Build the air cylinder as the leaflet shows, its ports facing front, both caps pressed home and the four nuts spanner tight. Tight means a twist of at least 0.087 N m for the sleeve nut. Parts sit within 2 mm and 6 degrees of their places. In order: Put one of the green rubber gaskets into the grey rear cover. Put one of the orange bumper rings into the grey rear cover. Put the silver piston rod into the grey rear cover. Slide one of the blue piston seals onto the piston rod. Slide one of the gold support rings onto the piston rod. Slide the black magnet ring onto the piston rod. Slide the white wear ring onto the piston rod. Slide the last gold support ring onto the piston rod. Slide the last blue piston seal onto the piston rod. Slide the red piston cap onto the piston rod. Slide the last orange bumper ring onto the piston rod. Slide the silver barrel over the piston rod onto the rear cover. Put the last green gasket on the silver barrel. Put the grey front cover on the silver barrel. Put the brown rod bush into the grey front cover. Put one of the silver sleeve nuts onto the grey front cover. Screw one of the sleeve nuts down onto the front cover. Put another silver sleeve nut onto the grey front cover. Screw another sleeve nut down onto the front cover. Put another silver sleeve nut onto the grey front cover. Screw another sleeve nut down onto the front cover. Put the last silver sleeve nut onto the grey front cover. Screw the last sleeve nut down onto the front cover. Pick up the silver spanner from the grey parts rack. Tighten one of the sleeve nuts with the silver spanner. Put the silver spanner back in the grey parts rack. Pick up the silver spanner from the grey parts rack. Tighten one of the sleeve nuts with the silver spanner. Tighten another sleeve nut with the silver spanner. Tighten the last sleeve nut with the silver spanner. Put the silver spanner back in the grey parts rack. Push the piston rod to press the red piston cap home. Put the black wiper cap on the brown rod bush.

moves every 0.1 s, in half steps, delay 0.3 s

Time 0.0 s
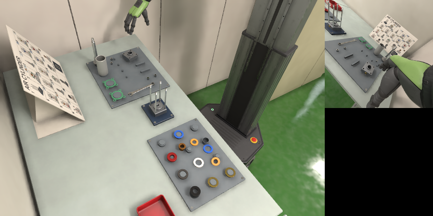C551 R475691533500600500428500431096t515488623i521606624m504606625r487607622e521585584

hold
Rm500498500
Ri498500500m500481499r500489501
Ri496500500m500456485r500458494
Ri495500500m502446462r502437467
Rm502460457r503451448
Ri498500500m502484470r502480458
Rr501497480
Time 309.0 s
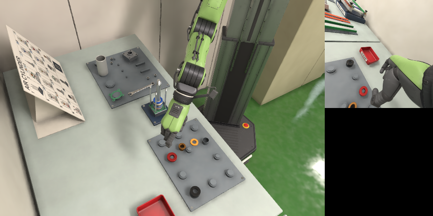C551 R515685364500600500449500414048t518508619i516591623m505549600r490541566e541644457

Rt498498499
Rm500504499
hold
hold
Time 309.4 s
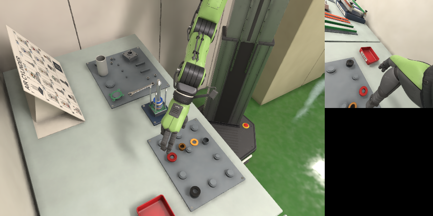C551 R515685364500600500449500414096t516489623i523604625m506604626r490541566e541644457

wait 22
R500506500t500506501i501495500m500495500
R499512499t500510501i501491500m500490500
R499522499500498500500t500509501i500490500m500488500
R499530499t500510501i500493499m500488500
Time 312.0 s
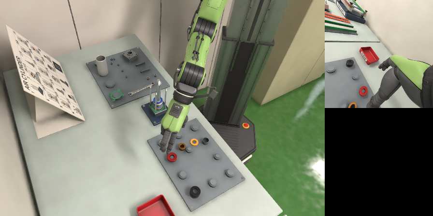C551 R515685364500600500449500414096t515490623i523602625m506605625r490541566e541644457

R499536499500498500500i500491499m500488500
R500534500500498500500t500509500i500493500m500492500
R500526500t500511500i500488500m500489500
R500518503t500510500i500495500m500495500
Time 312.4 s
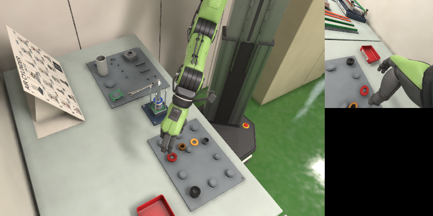C551 R514691364500600500450500414073t515502625i524590625m506589625r490541566e542644457

Rt500503500i500495500m500495500
Rt500503500i500498500m500497500
R500500500t500499500i500499500m500499500
Rt500502500i500499500m500499500r500500498
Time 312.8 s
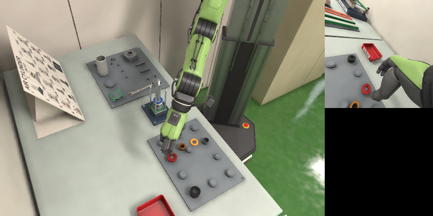C551 R514695364500600500450500413053t515513625i524580625m506581625r490541566e542645457

Rt500502500r500499500
R500508500t500503500i500498500m500498500r500500499e500510500
R500524500i500499500m501500500r500500501e500524500
R500540500e500538500
R501552499m500501500e500544500
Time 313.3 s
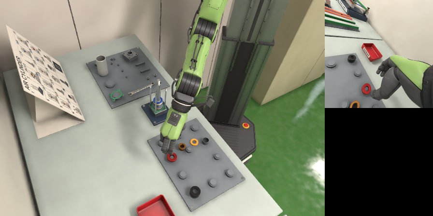C551 R514696364500600500450500413049t515515625i524578625m506578625r490540566e542645457

R501556499e503546500
R501550499e501546501
R500544500499500501500e500546500
R500542500e500546503
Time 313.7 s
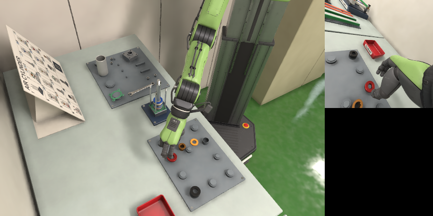C551 R514706364500600500450500413048t515515625i524578625m506579625r490540566e542654457

R500540500e499544501
R500532500e499544501
R500518500e499528501
hold
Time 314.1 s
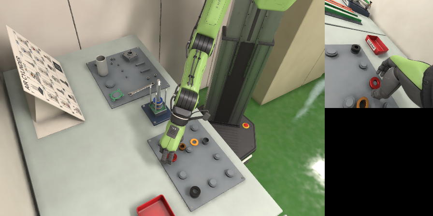C551 R514715364500600500451500413048t515516625i524578625m506579625r490540566e542663457

hold
R501500501
hold
Rt500503500i500497500m500498500
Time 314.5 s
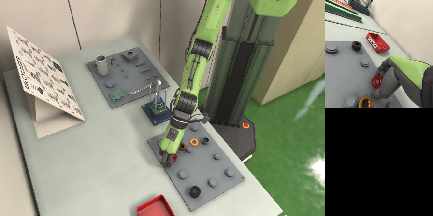C551 R514717364500600499450499413048t515516625i524578625m506579625r490540566e542667457

Rt500505500i500495500m500490500
Rt500505500i500495500m500493500
Rt500505500i500495500m500495500
Rt500504500i500495500m500497500
Rt500501500i500499500m500499500
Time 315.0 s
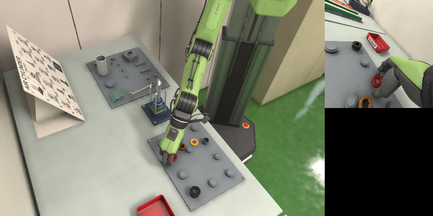C551 R514717364500600500450499413038t515520625i524573625m506571625r490540566e542667457

Rt500505499i500498499m500498499r500500499
Rt500506498m500498499r500500497
Rt500507498i500496499m500496499
Rt500506499r500500497
Rt500504500i500497500m500497500r500500497
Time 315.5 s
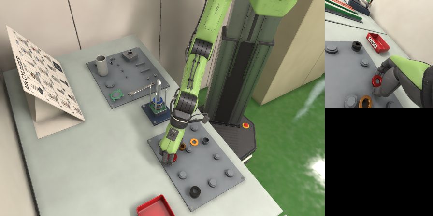C551 R514717364500600500450500413033t515522625i524570625m506570625r490540566e542667457

hold
Rr500501498
Rt501505499
R500494500e500494500
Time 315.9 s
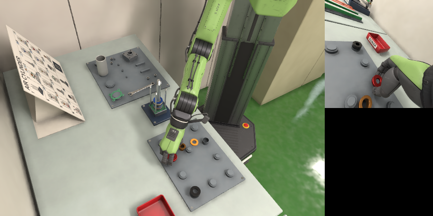C551 R514718364500600500450500413033t515522624i524570625m506569625r490540561e542667457

R500482500e500480500
R500466500e500464500
R500452500e500456500
R500442500e500456500
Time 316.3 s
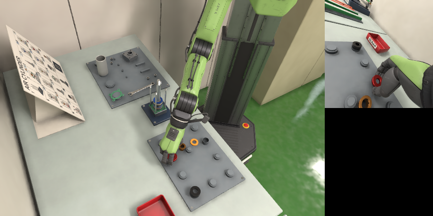C551 R514716364500600500450500413032t515522624i524570625m506569626r490541560e542665457

R500448500e500458500
R500456500e500458500
R500460500e500458500
R501460501e500458500
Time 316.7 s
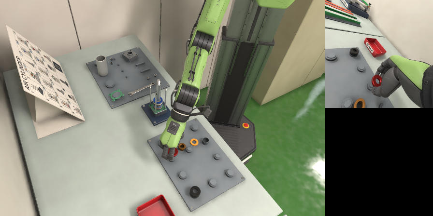C551 R514706364500600499450499413032t515522624i524570625m506569626r490541560e542659457

R501458501e500458500
R500458500e500456500
R500458500e501456499
R501466499e501456499
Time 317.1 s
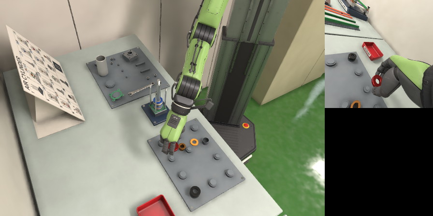C551 R514696364500600500450499413032t515522624i524570625m506569626r490541560e542648457

R501482499e501470499
hold
hold
hold
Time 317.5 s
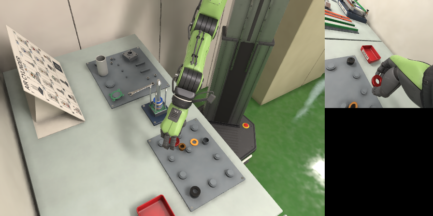C551 R514690364500600499450499413032t515522624i524570625m506569626r490541560e542639457

hold
R500498503
R495492512500504500500
R491488522501508499500
R485480535500514497500
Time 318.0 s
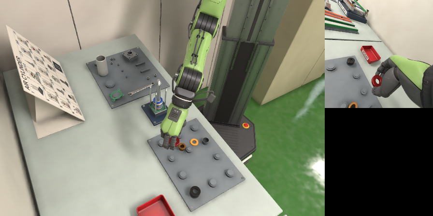C551 R514690364500600500450500413032t515522624i524570625m506569626r490541560e542639457

R480472546500518497500
R478468558500520497500
R479466562499522499500
R479466562499522499500i499497499m500497498
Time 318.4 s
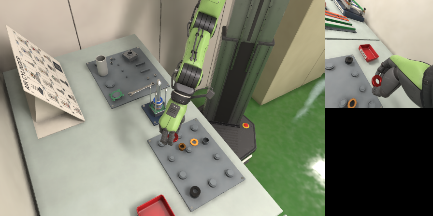C551 R512687369501600500444500417032t515522624i524570625m506569626r490541560e540641463

R481466561500520500500t500506499
R481466561501520501500r500500499
R481464563501520501500
R482466565500520503500
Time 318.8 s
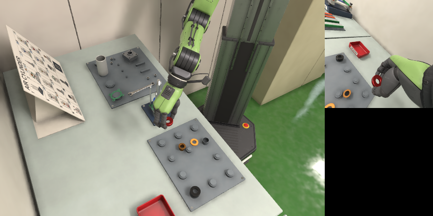C551 R508680382502600498432500427032t515522624i524570625m506569625r490541560e534643475

R482468565500520503500
R484470566500522503500
R485472567502522504500
R488480570503522503500
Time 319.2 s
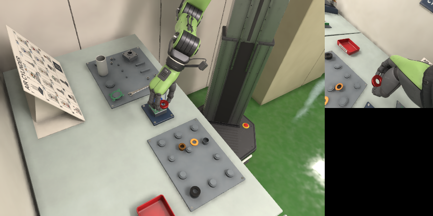C551 R504673394500600498423499436032t515522624i523570625m506569625r490541559e529642483

R491490570506522503500
R494502567506520500500
R498512560506518500500
R500516545504514498500t500505499m500498500
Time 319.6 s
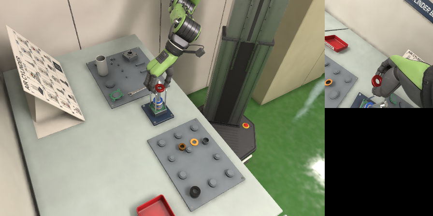C551 R501667410498600499413497451032t515522624i523570625m506569625r490541559e521638496

R502514531504510498500i500498500
R501506517504506498500r500500501
R500502506
hold
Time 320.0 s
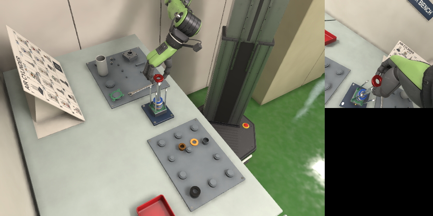C551 R500670421498600502408499461032t515522624i523570625m506569625r490541559e519636503

hold
R500504500500498500500
R501508499497496500500
R501516499497494500500
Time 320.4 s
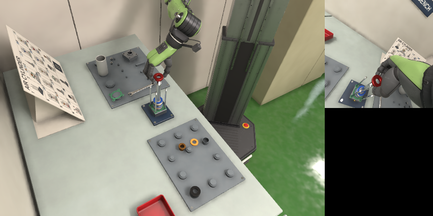C551 R500670423499600503407500463032t515522624i524570625m506569625r490541560e519636504

R500520500497492500500
R500524500500490500500
R500524500500490500500
R500518500500492500500
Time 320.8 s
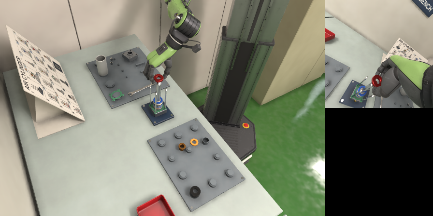C551 R500673422498600502408499460032t515522624i524570625m506569625r490541560e519636506

R500512500500494500500
hold
hold
hold
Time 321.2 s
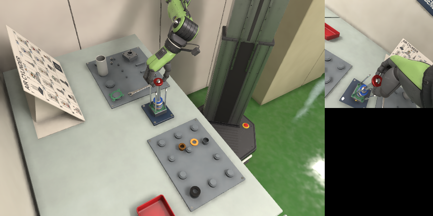C551 R500677422498600502411499454032t515522624i524570625m506569625r490541560e520636507

R503502500499496501500
R503504500499492501500
R500506500499492501500
R500506500
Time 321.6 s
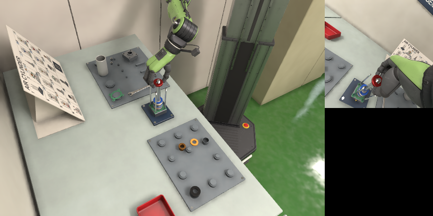C551 R500678422498600502412499452032t515522624i524570625m506569625r490541560e520636508

R500506500500498500500
R501504499500498500500
R501506499500496500500
R500506500
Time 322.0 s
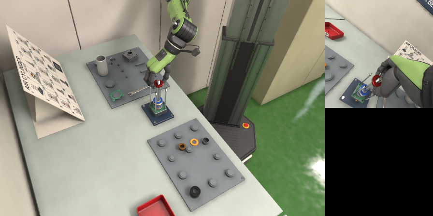C551 R500679422497600501414498449032t515522624i524570625m506569625r490541560e520636509

hold
hold
hold
R500504500501496501500
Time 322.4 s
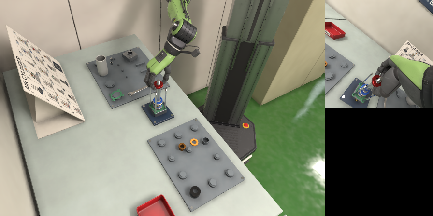C551 R500680422497600501415498448032t515522624i524570625m506569625r490541560e520636509

R501508501500492503500
R501516501499488501500
R500524500499486501500
R500522500500490500500
R500516500500494500500
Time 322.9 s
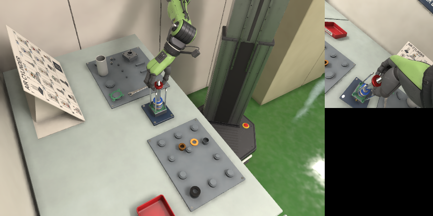C551 R500682422496600501418497443032t515522624i524570625m506569625r490541560e520636511

hold
hold
hold
Rt500503500
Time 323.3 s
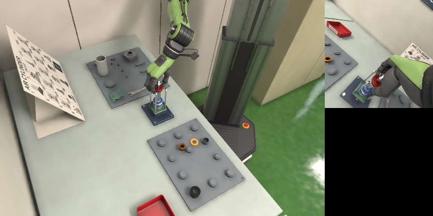C551 R500685422496600501421497439032t515522624i524570625m506569625r490541560e521636512

Rt500501500i500499500m500499500
Rt500499500i500501500m500501500
Rt500498500i500503500m500503500
Rt500498500i500503500m500503500
Rt500498500
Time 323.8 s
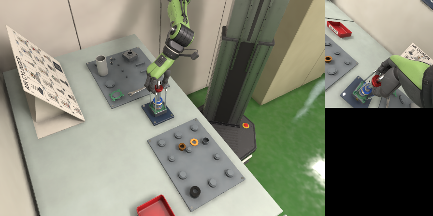C551 R500685422496600501421497439033t515521624i524570625m506569625r490541560e521636512

Rt500499500i500502500m500502500r500499502
Rm500502500r500499504
Rr500499504
Rr500500503
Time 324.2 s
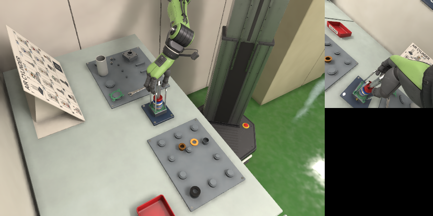C551 R500685422496600501421497439039t515519624i524573625m506573625r490541560e521636512

Rr500500502
hold
Rr500500501
hold
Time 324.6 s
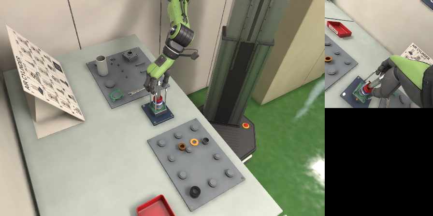C551 R500685422496600501421497439040t515519624i524574625m506574625r490540565e521636512

R503488500500504500500
R503474500500508500500
R503454500500516500500
R504444498501520501500
R506446484500510500500
R512460468499496501500
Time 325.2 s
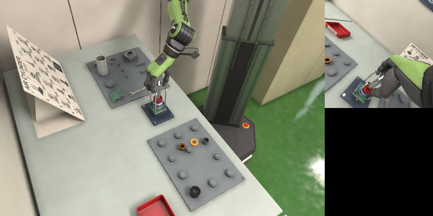C551 R500682422496600501418497442040t515519624i524574625m506574625r490540566e520635511

R519478461499482501500
R526496462503474503500
R527510467506470503500
R524520473510470504500
